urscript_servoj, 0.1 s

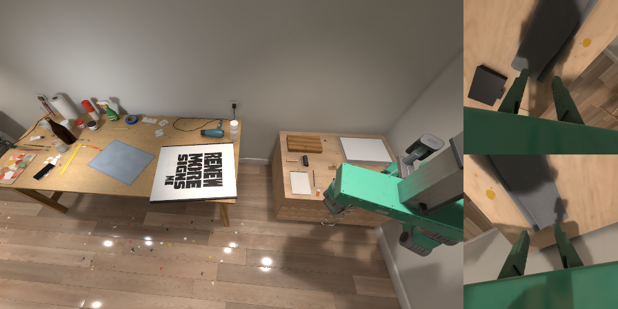R joints 12 -12 74 50 120 144 14, 481 -349 696, 1 -5 -100, 99 11 0, 44. L joints -43 19 32 65 122 147 110, 411 -163 696, 3 -6 -100, -82 -58 1, 44. Torso joints 52. Base. Camera -625 599 2040, 55 24 -80, 37 -93 -2
servoj([0.2089, -0.2138, 1.2892, 0.8779, 2.0989, 2.5130, 0.2408]) # right
rq_move(148) # right
servoj([-0.7592, 0.3338, 0.5560, 1.1286, 2.1363, 2.5627, 1.9236]) # left
rq_move(147) # left
set_torso([0.052])
set_base([0.000, 0.000, 0.0000])

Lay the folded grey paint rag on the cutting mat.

servoj([0.2210, -0.1662, 1.2689, 0.8680, 2.0693, 2.5719, 0.3714]) # right
servoj([-0.7561, 0.3410, 0.5669, 1.1286, 2.0712, 2.6283, 2.0347]) # left
